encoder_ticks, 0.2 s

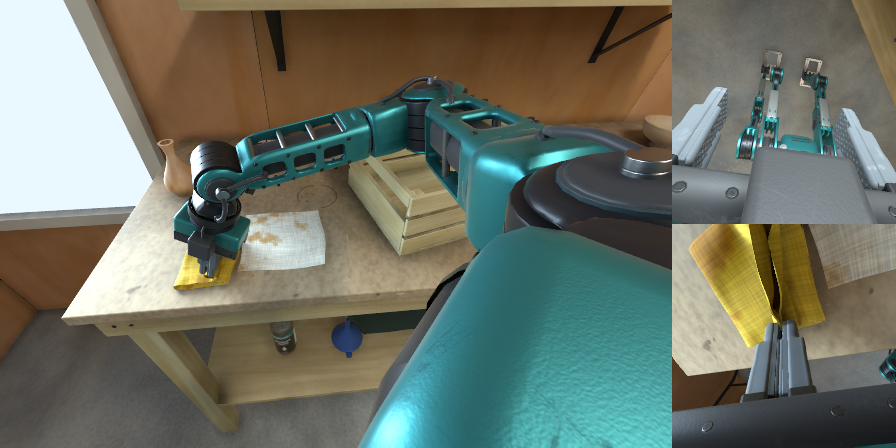R joints 77 53 -90 111 -112 65 121, 474 -180 45, 30 18 -94, -81 -48 -35, 2. L joints 118 37 -96 116 -65 90 -102, 355 107 245, 0 0 -100, 0 -100 0, 94. Torso joints 237. Camera 93 -65 438, 47 -58 -67, -77 -64 0
2921,2651,1026,3311,777,2792,3426,2,3391,2465,956,3367,1308,3075,889,94,237

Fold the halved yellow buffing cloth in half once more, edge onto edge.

2932,2609,1017,3260,829,2854,3400,1,3391,2465,956,3367,1308,3075,889,94,237
